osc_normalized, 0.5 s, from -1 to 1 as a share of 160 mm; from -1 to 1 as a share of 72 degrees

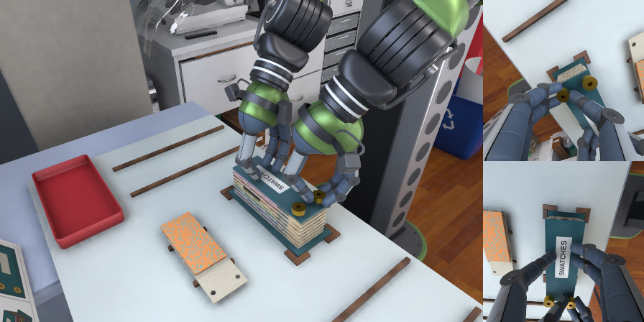R 461 116 95, 0 0 -100, -98 -18 0, 20, tips 0 -19 146, 12 18 147, -12 18 147. L 439 221 96, -1 0 -100, 84 -55 -1, 8, tips 0 15 145, 12 -10 146, -12 -9 146. Base. Camera 748 465 446, -46 -66 -60, -81 59 -3

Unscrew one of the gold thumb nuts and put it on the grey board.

[0.000, 0.000, 0.000, 0.000, 0.000, 0.000, 0.67, 0.000, -0.006, -0.003, 0.000, 0.000, 0.000, 0.000, -0.007, -0.006, 0.000, -0.004, 0.003, -0.003, -0.002, 0.024, 0.90, 0.000, 0.052, 0.018, 0.000, -0.044, 0.018, 0.000, -0.035, 0.016, 0.000, 0.000, 0.000]
